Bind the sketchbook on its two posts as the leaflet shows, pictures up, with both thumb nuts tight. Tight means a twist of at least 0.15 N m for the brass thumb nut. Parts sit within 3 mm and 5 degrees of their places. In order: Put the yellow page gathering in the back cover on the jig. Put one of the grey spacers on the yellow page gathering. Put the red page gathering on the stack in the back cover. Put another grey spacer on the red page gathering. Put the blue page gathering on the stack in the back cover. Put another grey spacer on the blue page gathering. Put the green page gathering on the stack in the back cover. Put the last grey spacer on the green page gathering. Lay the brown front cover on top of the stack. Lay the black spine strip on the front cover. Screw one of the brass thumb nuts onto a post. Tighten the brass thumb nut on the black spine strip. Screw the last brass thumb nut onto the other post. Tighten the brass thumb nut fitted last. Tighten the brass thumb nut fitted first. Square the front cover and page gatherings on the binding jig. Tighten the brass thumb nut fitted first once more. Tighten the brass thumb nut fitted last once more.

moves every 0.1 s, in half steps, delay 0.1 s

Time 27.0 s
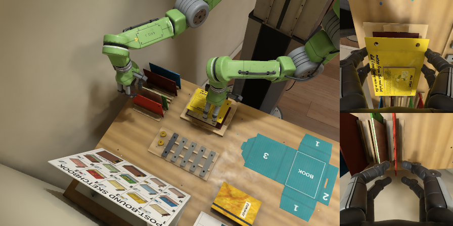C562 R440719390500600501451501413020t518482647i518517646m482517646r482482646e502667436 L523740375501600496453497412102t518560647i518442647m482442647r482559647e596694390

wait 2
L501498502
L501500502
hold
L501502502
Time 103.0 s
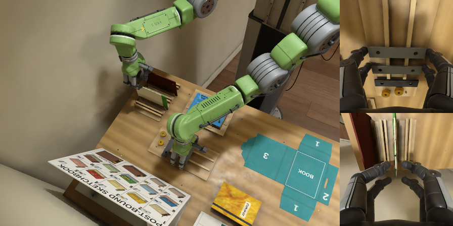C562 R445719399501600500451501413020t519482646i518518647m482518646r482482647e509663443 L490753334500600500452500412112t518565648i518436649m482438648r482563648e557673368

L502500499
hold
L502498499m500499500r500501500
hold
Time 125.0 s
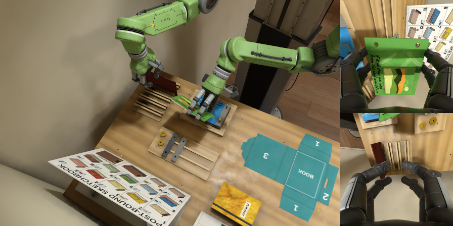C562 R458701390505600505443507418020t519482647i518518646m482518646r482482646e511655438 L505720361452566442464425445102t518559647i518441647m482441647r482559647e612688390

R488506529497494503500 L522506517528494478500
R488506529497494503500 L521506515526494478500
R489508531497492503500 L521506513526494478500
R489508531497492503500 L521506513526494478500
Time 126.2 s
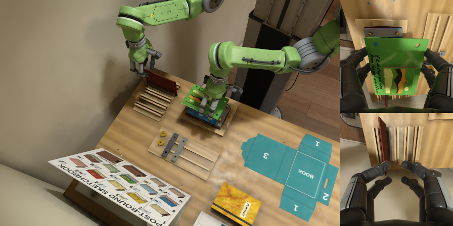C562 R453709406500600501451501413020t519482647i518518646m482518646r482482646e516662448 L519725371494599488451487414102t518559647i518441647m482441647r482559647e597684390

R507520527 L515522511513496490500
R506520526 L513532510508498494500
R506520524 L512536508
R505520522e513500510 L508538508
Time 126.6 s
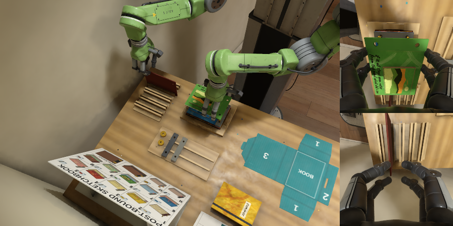C562 R454714411501600501451501413020t519482647i518518646m482518646r482482646e519665450 L522730374501600497452498412102t518559647i518441647m482441647r482559647e595683390

R502518521 L506538508
R504514516 L506530508
R503508512 L506520504
R503502507 L504508500
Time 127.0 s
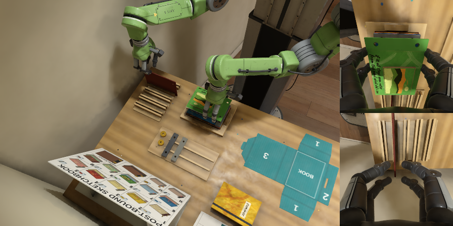C562 R454717415500600501451501413020t519482647i518518646m482518646r482482646e521665452 L523737375501600497452498412102t518559647i518441647m482441647r482559647e597685390

hold
hold
hold
L503500501
L503502501
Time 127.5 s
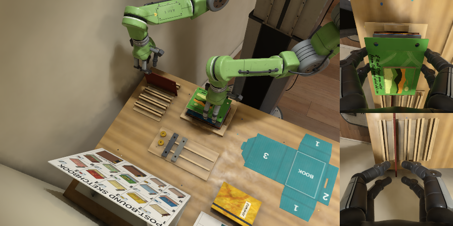C562 R454717415500600501451501413020t519482647i518518646m482518646r482482646e522665452 L523738375501600497452498412102t518559647i518441647m482441647r482559647e597686390

hold
L502502499
L500502500499500503500
L501504502
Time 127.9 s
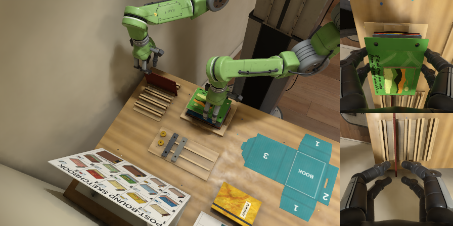C562 R454717415500600501451501413020t519482647i518518646m482518646r482482646e522665452 L523739375501600497452498412102t518559647i518441647m482441647r482559647e597686390

L503504501
L503504501
L502506499
L500506500
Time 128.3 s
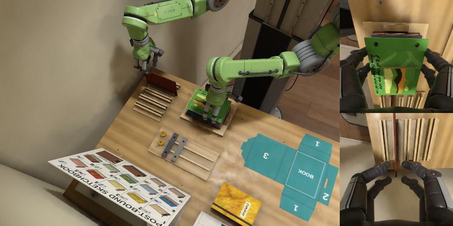C562 R454717415500600501451501413020t519482647i518518646m482518646r482482646e522665452 L523740375500600497452497412102t518559647i518441647m482441647r482559647e598686390

L500506500
L501506502
L503506501
hold
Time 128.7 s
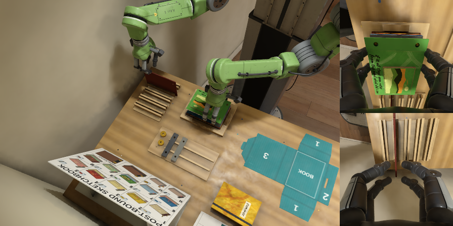C562 R454717415500600501451501413020t519482647i518518646m482518646r482482646e522665452 L522742375500600497452497412102t518559647i518441647m482441647r482559647e598686390

L502500499
hold
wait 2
L503504503
L503510503
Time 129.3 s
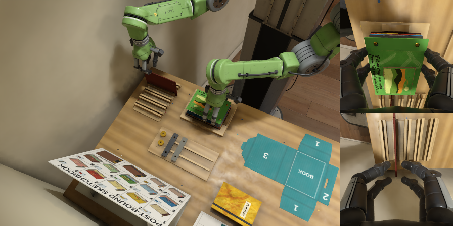C562 R454717415500600501451501413020t519482647i518518646m482518646r482482646e522665452 L522742374500600497452497412102t518559647i518441647m482441647r482559647e598687390

L505514502
L504512500
hold
hold
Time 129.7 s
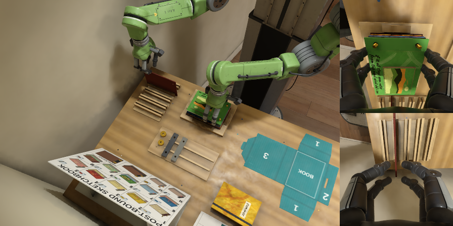C562 R454717415500600501451501413020t519482647i518518646m482518646r482482646e522665452 L523745375500600497452497412102t518559647i518441647m482441647r482559647e598687390

hold
Lt500492501i500513501m500514501r500486501
Lt500500499i500500501m500500501r500500501
Lt500501500i500499500m500499500r500501500
L503500501t500501500i500499500m500499500r500501500
Lt500502501i500499500m500499500r500501500
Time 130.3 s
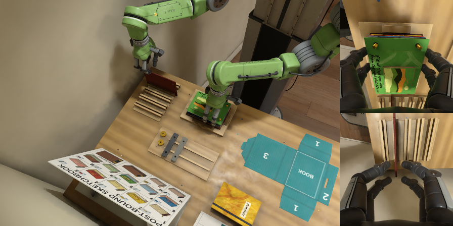C562 R454717415500600501451501413020t519482647i518518646m482518646r482482646e522665452 L523745375500600497452497412106t518561647i518439647m482439647r482561647e598687390

Lt500502500i500498500m500498500r500502500
Lt500508500i500492500m500491500r500509500
Lt500509500i500490500m500490500r500510500
Lm500493500r500507500
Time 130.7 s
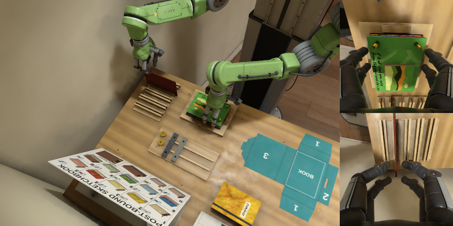C562 R454717415500600501451501413020t519482647i518518646m482518646r482482646e522665452 L523745375500600497452497412114t518565647i518435647m482435647r482565647e598687390

Lr500502500
hold
hold
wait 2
L503490501t500499500i500502501m500502501r500498501
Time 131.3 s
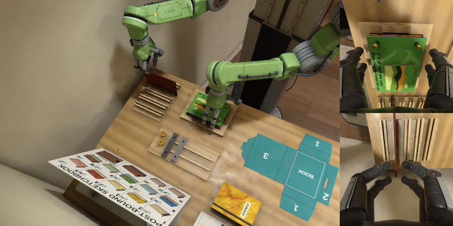C562 R454717415500600501451501413020t519482647i518518646m482518646r482482646e522665452 L523745375500600497452497412126t518572647i518428647m482428647r482572647e598687390

L503478501502500499500t500494502i500510503m500510503r500490503
L500462500503500501500t500499500i500503501m500502501r500497501
L494452496504500500500t500494501i500509502m500509502r500490502
L473454481t500489502i500516503m500516503r500484503
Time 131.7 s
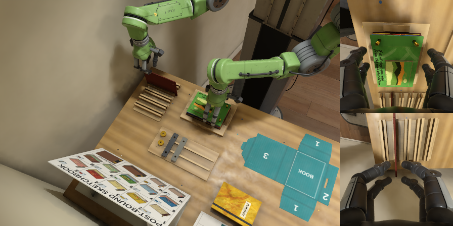C562 R454717415500600501451501413020t519482647i518518646m482518646r482482646e522665452 L523740375500600498452498412120t518569648i518434649m482433649r482566649e598686390

L451466464t500501499i500498499m500498499r500502499
L434480451t500507498i500489497m500490497r500511497
L428490447i500487496m500487496
L429496445
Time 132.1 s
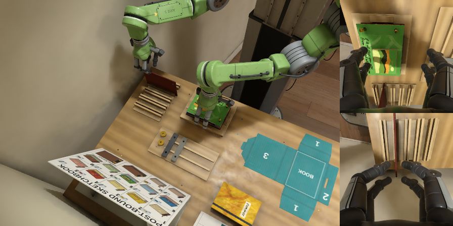C562 R454717415500600501451501413020t519482647i518518646m482518646r482482646e522665452 L512734367500600500452500412120t518569647i518433648m482433648r482567648e587684387

L432498446
L435498447
L437500446
L437510448
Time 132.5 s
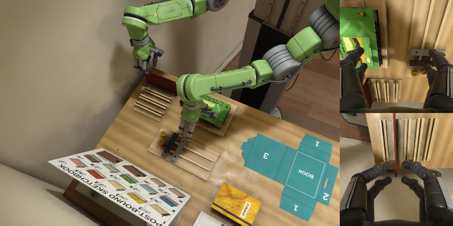C562 R454717415500600501451501413020t519482647i518518646m482518646r482482646e522665453 L498734356501600500452500412126t518571647i518429647m482429647r482570647e572680381

L440522449
L445532451
L450540453
L459546459
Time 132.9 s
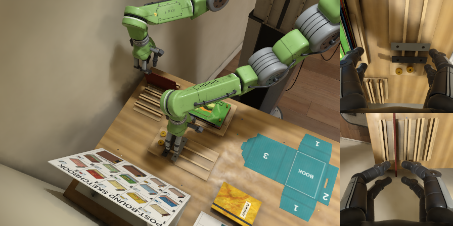C562 R454717415500600501451501413020t519482647i518518646m482518646r482482646e522665453 L485739345501600500452501412126t518571647i518429647m482429647r482570647e558674374

L469544467
L484534483
L496522495
hold
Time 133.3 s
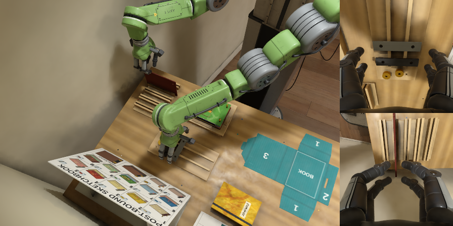C562 R454717415500600501451501413020t519482647i518518646m482518646r482482646e522665453 L480747339501600500452500412126t518571647i518429647m482429647r482570647e549667369

hold
hold
hold
L502500499
hold
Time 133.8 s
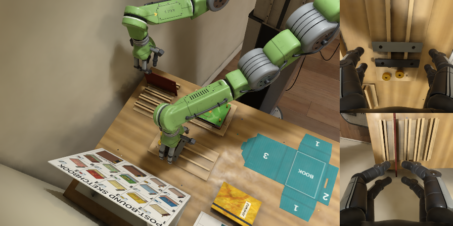C562 R454717416500600501451501413020t519482647i518518646m482518646r482482646e522665453 L480748339500600499452499412126t518571647i518429647m482429647r482570647e549668369

L504504498t500497500i500501500m500502500r500499500
L506512500t500495501i500507502m500507502r500494502
L506520500t500498500i500502500m500502500r500499500
L506524500t500499501i500504501m500503501r500497501
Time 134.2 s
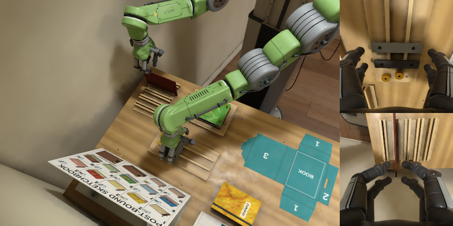C562 R454717415501600501451501413020t519482647i518518646m482518646r482482646e522665453 L480749339500600499452499412121t518568647i518431647m482431647r482569648e549668369

L504520500t500494501i500510502m500510502r500490502
Lt500501500i500499500m500499500r500502500
L504502500t500497500i500506501m500506501r500495501
Lt500503498i500494498m500495498r500505497
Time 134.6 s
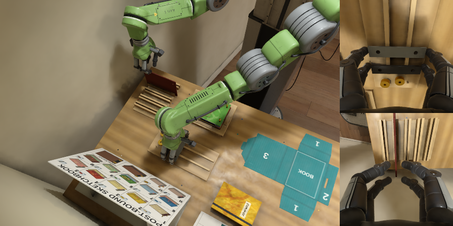C562 R454717415500600501451501413020t519482647i518518646m482518646r482482646e522665453 L480753339500600499452500412110t518564648i518438649m482438649r482563649e548667368

Lm500496498
Lt500503499
Li500498499r500502499
hold
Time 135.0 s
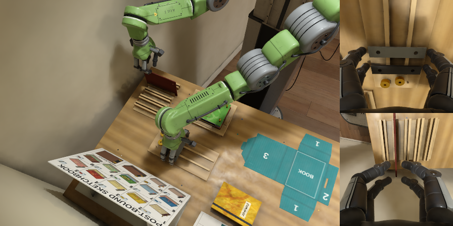C562 R454717415500600501451501413020t519482647i518518646m482518646r482482646e522665453 L480753339500600499452499412118t518567646i518433647m482433647r482567647e548668368

L504498498
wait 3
Lt500495501i500506501
hold
Lt500495501i500506501
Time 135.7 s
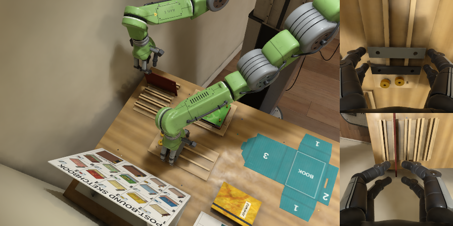C562 R454717415500600501451501413020t519482647i518518646m482518646r482482646e522665453 L480753339500600499452499412117t518567647i518434647m482433647r482568646e548668368

Lt500497500i500505501
Lt500497500i500504500
Li500505500
Lt500496500i500505501
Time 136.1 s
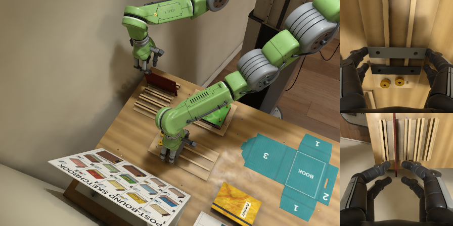C562 R454717415500600501451501413020t519482647i518518646m482518646r482482646e522665453 L480753339500600499452499412107t518562647i518439648m482433647r482568646e548668368

Lt500495501
Lt500494501
Lt500492501
hold
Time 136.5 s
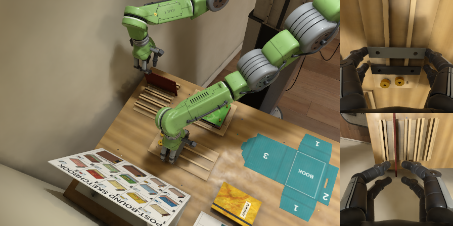C562 R454717415500600501451501413020t519482647i518518646m482518646r482482646e522665453 L480753339500600499452499412105t518561647i518439648m482433647r482568646e548668368

hold
L503496501
L503494501
L504488500
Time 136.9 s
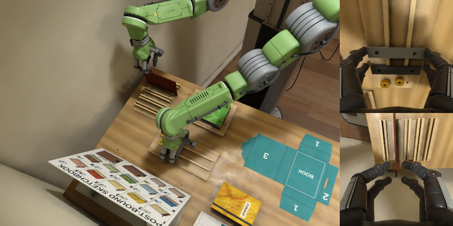C562 R454717415500600501451501413020t519482647i518518646m482518646r482482646e522665453 L480753339500600499452499412105t518559647i518438647m482433647r482568646e548668368

L505482502
L511466506
L517448515
L532438524
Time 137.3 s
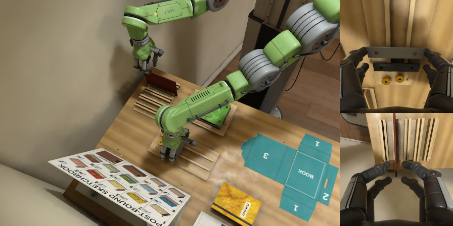C562 R454717415501600501451501413020t519482647i518518646m482518646r482482646e522665453 L481749339500600499452499412105t518559647i518438647m482433647r482568646e551669369

L543438532
L559450538
L569464545
L575480549
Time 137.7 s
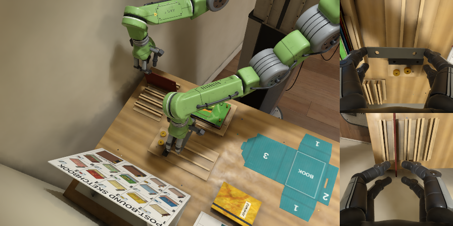C562 R454717416501600501451501413020t519482647i518518646m482518646r482482646e522665453 L489737345499600499452498412105t518559647i518438647m482433647r482568646e561676374

L573492552
L576498553
L578500552
L580500551
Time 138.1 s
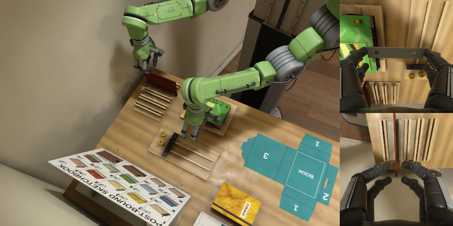C562 R454717415501600501451501413020t519482647i518518646m482518646r482482646e522665453 L504735355499600499452498412105t518559647i518438647m482433647r482568646e576682382

L580502551
L578502552
L573500550
L551508539
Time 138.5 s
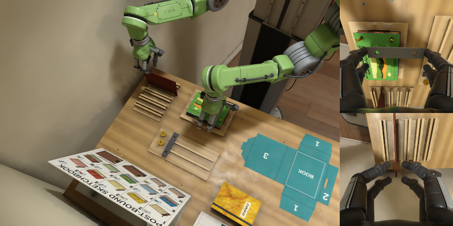C562 R454717415501600501451501413020t519482647i518518646m482518646r482482646e522665452 L519735365499600499452499412105t518559647i518438647m482433647r482568646e592685388

L529516527
L513518516
L508512510
hold
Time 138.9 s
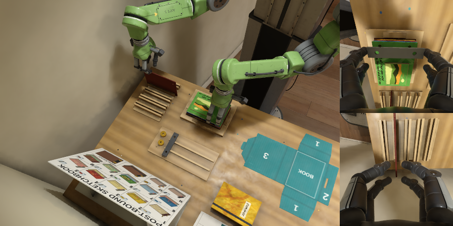C562 R454717415500600501451501413020t519482647i518518646m482518646r482482646e522665452 L526737372500600499452499412105t518559647i518438647m482433647r482568646e600686390

hold
L503500501
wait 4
L501502502500502500500
L501504502
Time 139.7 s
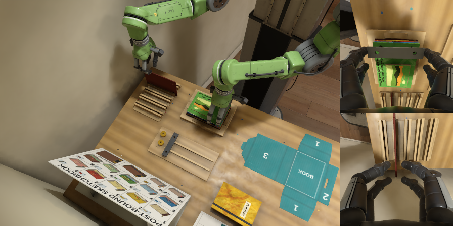C562 R454717415500600501451501413020t519482647i518518646m482518646r482482646e522665452 L527738372500600499452499412105t518559647i518438647m482433647r482568646e601686391

L501506502
L501506502
L501506502
L501506502
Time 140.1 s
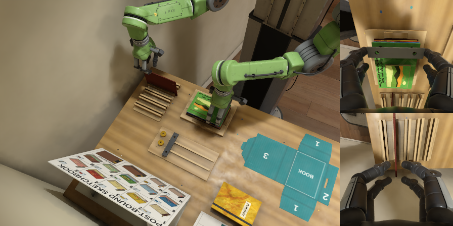C562 R454717415500600501451501413020t519482647i518518646m482518646r482482646e522665452 L526739372500600499451499413105t518559647i518438647m482433647r482568646e600686391

L503506501
L502506499
L502506499
hold
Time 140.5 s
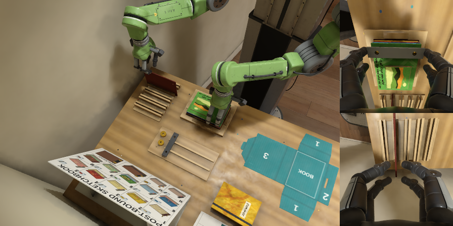C562 R454717415500600501451501413020t519482647i518518646m482518646r482482646e522665452 L526741372500600499451500413105t518559647i518438647m482433647r482568646e600686391

hold
hold
L503506501
L503512501
L502514499
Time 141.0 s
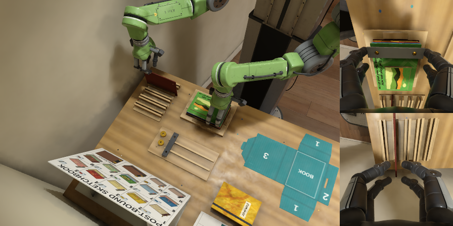C562 R454717415500600501451501413020t519482647i518518646m482518646r482482646e522665452 L526742372500600499451499413105t518559647i518438647m482433647r482568646e600687391

L500510500
hold
L503502501
hold
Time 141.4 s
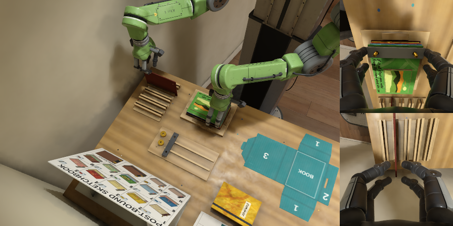C562 R454717415500600501451501413020t519482647i518518646m482518646r482482646e522665452 L526744372500600499451500413105t518559647i518438647m482433647r482568646e600687391

hold
Lt500496501i500505501
Lt500499500i500502500
Lt500501500i500499500
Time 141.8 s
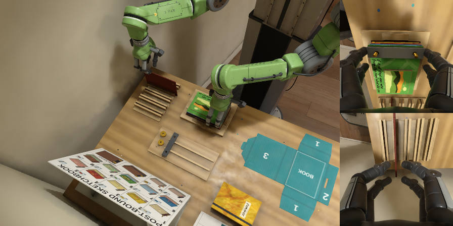C562 R454717415500600501451501413020t519482647i518518646m482518646r482482646e522665452 L526744372500600499451500413105t518559648i518438647m482433647r482568646e601687391

Lt500501500i500499500m500498500r500502500
Lt500502500i500498500m500497500r500503500
Lt500503500i500498500m500497500r500503500
Lt500508500i500494500m500495500r500505500
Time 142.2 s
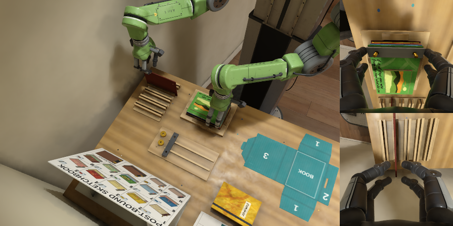C562 R454717415500600501451501413020t519482647i518518646m482518646r482482646e522665452 L526744372500600499451500413110t518561647i518435647m482430646r482570646e601687391

Lt500508500i500494500m500497500r500502500
Lt500507499m500500501
Lm500502500r500498500
Li500499500
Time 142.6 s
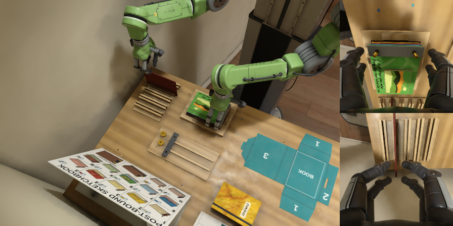C562 R454717415500600501451501413020t519482647i518518646m482518646r482482646e522665452 L526744372500600499451500413125t518570647i518429647m482427647r482573646e601687391

Lt500501500
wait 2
R503504501t500501500m500499500 L500494500t500502500i500498500m500498500r500502500
R503510501t500507498i500492497m500491497r500509497 L500490500
R503518501t500502500i500499500m500498500r500502500 L501480502
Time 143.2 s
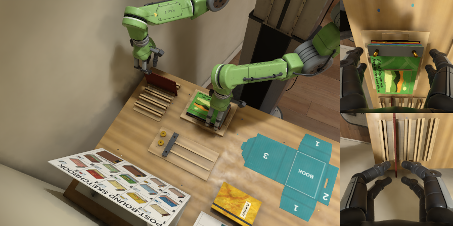C562 R454718415501600501451501413019t519483647i518518646m482517646r482482646e522666452 L526744372500600499451500413126t518573647i518427647m482427646r482573646e600687391

R503526501t500504499i500495499m500495499r500505499 L502474504
R503532501t500510496i500486495m500486495r500513495 L499468503
R501534502t500501500i500500501m500499500r500501500 L499468503
R501532502t500495502m500506502r500495502 L499468503
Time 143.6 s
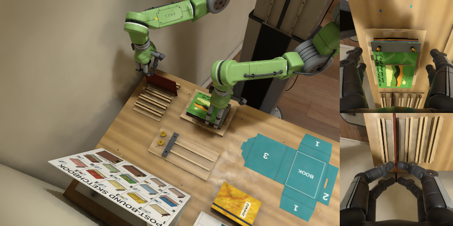C562 R454724415501600501451501413000t519492644i518507643m482506643r482493643e522668453 L526738372500600499451499413126t518574647i518426647m482426646r482574646e600686390

R503530501i500508503 L499470503500498500500
R503522501r500496502 L499478503
R503514501 L500486500
R503506501 L503494501
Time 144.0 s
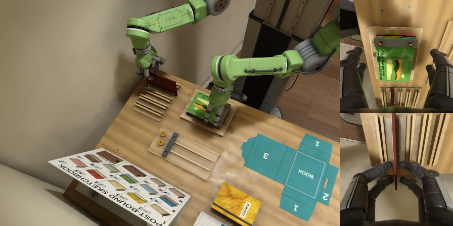C562 R454730416501600501451501413014t519485647i518515646m482515646r482485646e522670453 L525733373500600499452499412126t518574647i518426647m482426646r482574646e599685390

hold
hold
hold
hold
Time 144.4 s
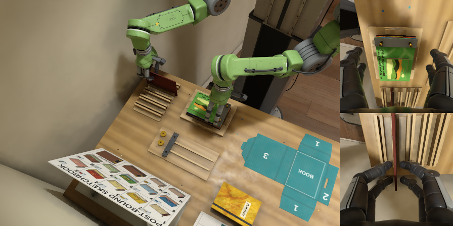C562 R454730415500600501451501413014t519485647i518515646m482515646r482485647e522671453 L525733373500600499452499412126t518574647i518426647m482426646r482574646e599685390

hold
Rt500504500i500498500m500498500r500504500
Rt500505500i500496500m500496500r500505500
Rt500505500r500505500
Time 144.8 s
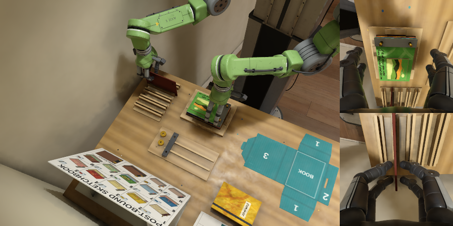C562 R454730415500600501451501413011t519487647i518514646m482514646r482487647e522671453 L525733373500600499452499412126t518574647i518426647m482426646r482574646e599685390

Rt500505500i500496500m500496500r500506500
Rt500505500i500496500m500496500r500505500
Rt500505500i500496500m500496500r500505500
Rt500501500i500499500m500499500r500502499
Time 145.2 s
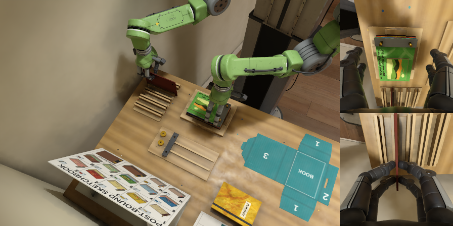C562 R454730415500600501451501413002t519493647i518510647m482510647r482492647e522671453 L525733373500600499452499412126t518574647i518426647m482426646r482574646e599685390

Rt500514492i500480489m500479489r500521488
Rt500526483i500464475m500464475r500536474
Rt500532477i500456465m500456465r500543464
Rt500530478i500457466m500457466
R503494501r500542466 L503494501498502501500
R503484501 L503482501492502506500
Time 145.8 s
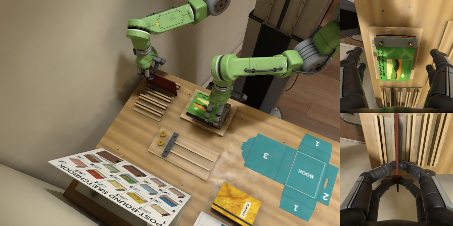C562 R454730416501600501451501413000t519495645i518508645m482508645r482495645e522671453 L525733373500600499452499412126t518574647i518426647m482426646r482574646e599685390

R503474501 L500470500486502512500
R501468502 L503464501482504514500
R501466502 L503464501482504514500
R499464498 L501468502482504514500
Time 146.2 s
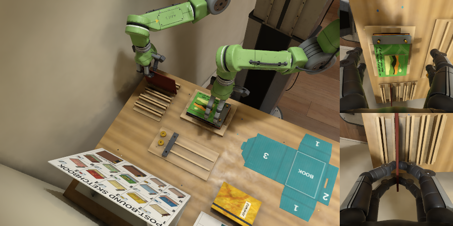C562 R454725416500600501451501413000t519496645i518508645m482508645r482495645e523670453 L525727372492599489450487414126t518574647i518426647m482426646r482574646e602684391

R498464490500502500500 L498472501482504514500
R493462479502502499500 L498476501480504515500
R491460467502504499500 L498480501480504515500
R483458455502504499500 L496482502481504517500
